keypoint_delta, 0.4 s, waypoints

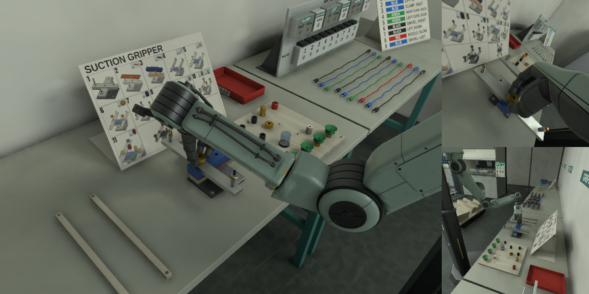R -20 560 667, 0 100 6, 49 -5 87, 23, tips 18 34 149, 31 76 150, 8 77 150, -13 51 67. Base. Camera 669, 4 62 78, 100 -6 0

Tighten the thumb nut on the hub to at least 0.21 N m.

R500500500496500492505499508t501496500i500506500m500505500r500498506 B500500500
